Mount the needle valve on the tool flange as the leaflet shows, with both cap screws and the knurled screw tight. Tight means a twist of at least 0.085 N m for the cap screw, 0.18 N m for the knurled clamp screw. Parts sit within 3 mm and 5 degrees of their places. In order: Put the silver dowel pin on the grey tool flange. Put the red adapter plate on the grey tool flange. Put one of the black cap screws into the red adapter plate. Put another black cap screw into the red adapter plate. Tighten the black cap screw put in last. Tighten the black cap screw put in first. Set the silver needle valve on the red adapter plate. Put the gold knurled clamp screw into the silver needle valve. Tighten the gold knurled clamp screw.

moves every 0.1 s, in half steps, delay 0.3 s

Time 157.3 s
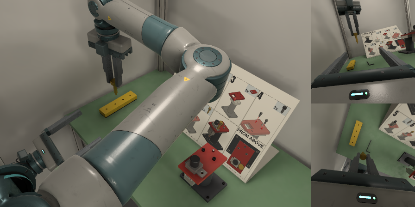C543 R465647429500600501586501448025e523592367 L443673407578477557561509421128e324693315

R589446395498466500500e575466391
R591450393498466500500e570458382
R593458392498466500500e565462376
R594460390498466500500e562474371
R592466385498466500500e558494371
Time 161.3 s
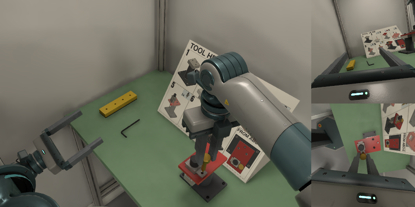C543 R528650355500600500594500534025e561597279 L444673407578477558561510421128e324693315

hold
hold
R498498500
R498494500
R498490500
R498486498
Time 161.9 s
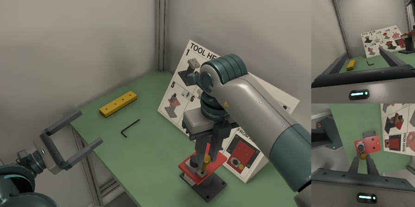C543 R528651355500600500594500534025e561597279 L444673407578477557561510421128e324693315

hold
hold
hold
hold
R496500501
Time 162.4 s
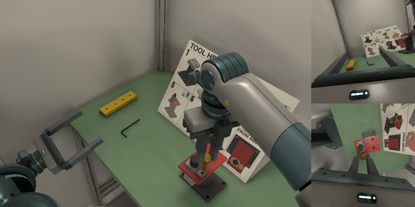C543 R528649355500600500594500534025e561597279 L444673407578477557561510421128e324693315

R495504503
R494510503
R496512501
R496510499
hold
hold
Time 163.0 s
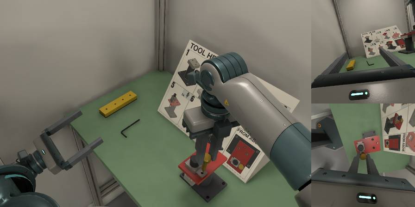C543 R528650356500600500594500534025e561597279 L444673407578477557561510421128e324693315

hold
R498500500
R498496498
R498492498
R496490497
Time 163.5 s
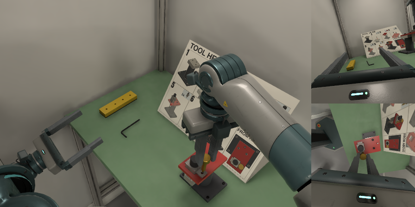C543 R528651356500600500594500534025e561597279 L444673407578477557561510421128e324693315

hold
R496492499
hold
hold
hold
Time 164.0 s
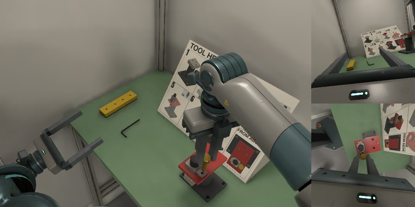C543 R528650355500600500594500534025e561597279 L444673407578477557561510421128e324693315

hold
R498500500
R498504500
R500508500
R500510500
R498508500
hold
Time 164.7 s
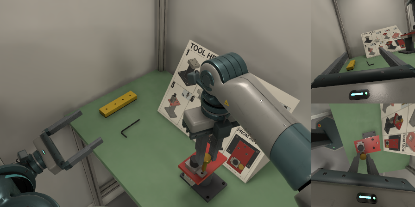C543 R528650356500600500594500534025e561597279 L444673407578477557561510421128e324693315

hold
hold
R498502500
R498496500
R498492500
R496490499500500498500
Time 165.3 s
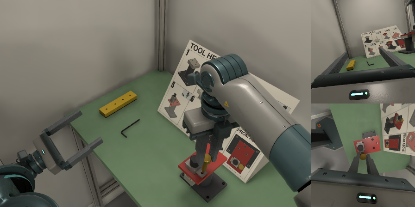C543 R528651356500600500594500534025e561598279 L444673407578477557561510421128e324693315

hold
R494492499
hold
R498496500
hold
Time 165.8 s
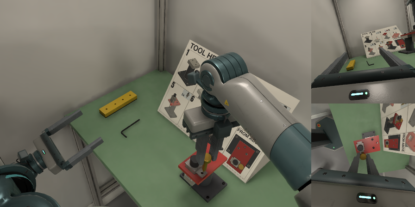C543 R528650356500600500594500534025e561597279 L444673407578477557561510421128e324693315

hold
R495496495
R491496493
hold
hold
hold
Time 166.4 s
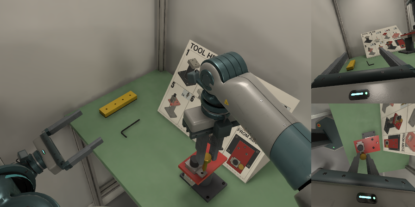C543 R528650355500600500594500534025e561597279 L444673407578477557561510421128e324693315

hold
R496498499498500502500
R496502499
R494506499
R496510499
R496508499
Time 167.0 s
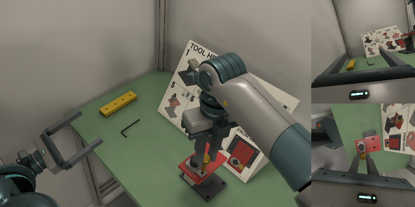C543 R527649355500600500594500534025e561597279 L444673407578477557561510421128e324693315

hold
hold
hold
hold
R496500499500546500500e498492498
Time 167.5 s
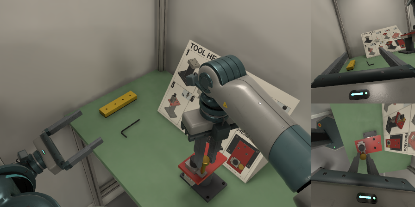C543 R527651355500600499594501534025e561598279 L444673407578477557561510421128e324693315

R496502499500594498500e499492496 Le499506504
R498502500500632498500e501492496
R496500499500644500500e501494496 Le502492498
R498500498500650500500e499494496
R498500498500650500500e499496496 Le499510504
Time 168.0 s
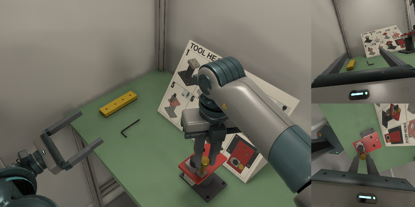C543 R527652355500600499600500505025e561597279 L444673407578477558561510421128e324694316

R496500497498652498500e500494498
R496500497498650498500e500494502
R496500497498652498500e500494502
R497500495498650500500e500494500 Le502498500
R497500495498652500500e501494496
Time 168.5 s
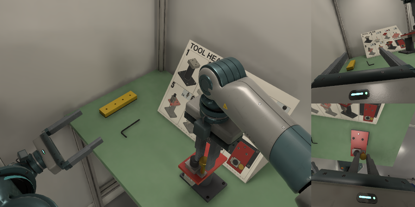C543 R527652355500600500555500416025e561596278 L444673407578477557561510421128e324694316

R497500495498652500500e500494498 Le502494498
R497500495498652500500e500494498
R495500495498650500500e500494500 Le499506504
R495500495498650500500e500494498
R495500495498650500500e500494502 Le499508504
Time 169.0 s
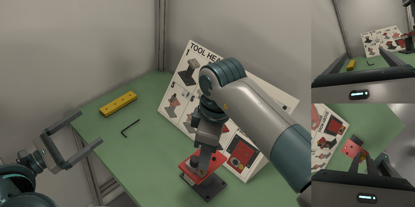C543 R527652354500600500454500411025e561595277 L444673407578477557561510421128e324693315

R495500495496652499500e500494502
R495500495496652499500e500494502 Le499508504
R495500495498652500500e500494500
R495498495498650500500e500494498
R495498495498650500500e500494498
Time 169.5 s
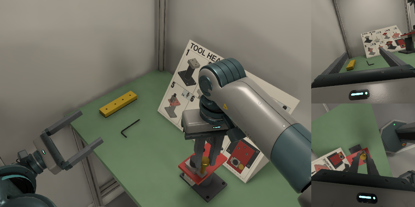C543 R527652354500600500400500497025e560593277 L444674407578477558561509421128e324693315

R495500495498652500500e500496500
R495500495498652500500e500496500
R495500495498652500500e500494500
R495500495498650500500e498492502
R497500495498650500500e500492502 Le499506504
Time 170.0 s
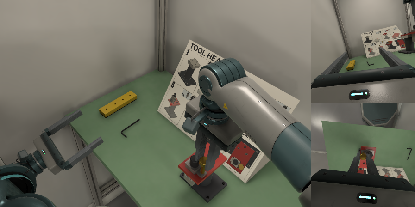C543 R527652354500600500448500586025e560592277 L444673407578477557561510421128e324693315

R497500495498650500500e498492502
R497500495498618500500 Le502498500
R497500495498572502500
hold
hold
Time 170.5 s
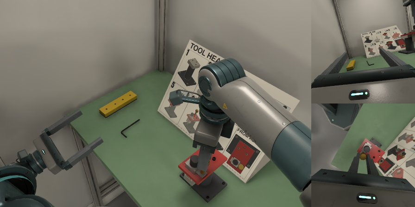C543 R527652355500600501549500587025e560590276 L444673407578477558561510421128e324694315

hold
hold
R497500495498462500514
R495498495498424500509
R496496497498386500500
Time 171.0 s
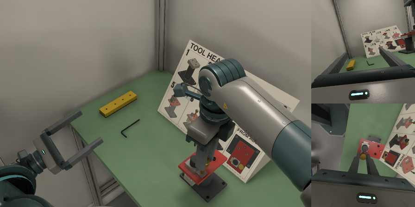C543 R527652355500600501566500575025e560589276 L444673407578477557561510421128e324693315

R496496499500366500500
R496498499500356502500
R498498502500352502500e502506502
R498498500500350500500e500502502
R498496500502348500500e500502502 Le500502502
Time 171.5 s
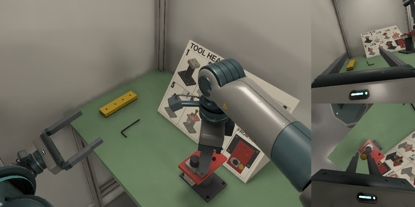C543 R527652354500600500511500599034e560591277 L444673407578477557561510421128e324693315

R498496500502348500500e500506500
R498496500500348502500e502508502
R498498500500350500500e502508502
R498500500500350500500e502508500
R496500499502348500500e500508502
